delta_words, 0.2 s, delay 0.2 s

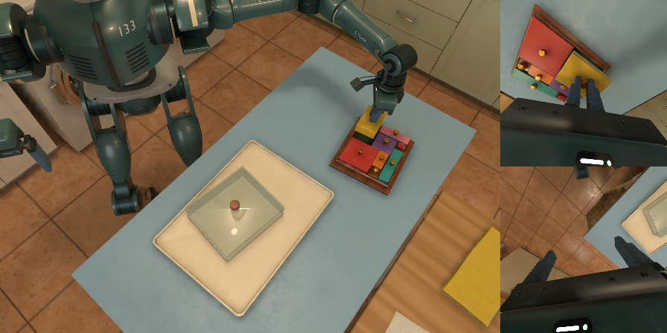R -444 608 355, 0 100 0, 97 0 25, 110. L 357 829 673, 0 100 0, 16 0 99, 12. Base. Camera 1737, 0 86 52, 100 -1 0

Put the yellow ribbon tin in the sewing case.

R right 0 L right 1 down 5 near 1 tipaway 0 close 11 B500500500
